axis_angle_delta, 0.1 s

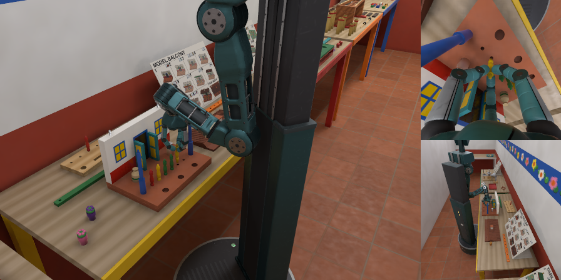R 167 -188 105, 1 -1 -100, 57 82 -1, 8, tips 0 -12 152, 9 5 152, -11 7 152. Base. Camera 424 821 774, -30 -79 -53, -94 35 0

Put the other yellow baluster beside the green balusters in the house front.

position: 0.0 0.0 -0.1; rotation: -0.44 0.69 0.57 0.1; gripper: 0.0; thumb: 0.0 0.9 -0.5; index: -1.3 -0.7 -0.8; middle: 1.2 -0.7 -0.7
base: 0.0 0.0 0.0
